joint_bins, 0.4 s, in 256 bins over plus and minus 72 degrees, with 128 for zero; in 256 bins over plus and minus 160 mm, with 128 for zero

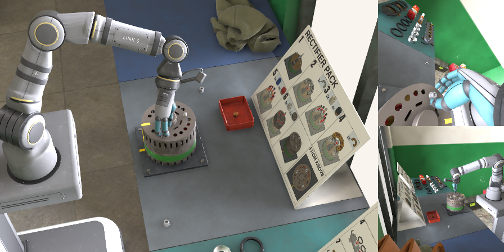R joints 130 -33 121 93 -5 86 116, 433 -48 144, 0 1 -100, -55 -84 0, 22, tips 13 22 105, 20 56 105, 6 56 105. Torso joints 495. Base. Camera 315 -1001 1279, 12 64 -76, 98 -21 -2

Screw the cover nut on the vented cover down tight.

98 170 118 164 79 88 102 69 128 128 128 128 128 128 128 128 128 128 128 128 128
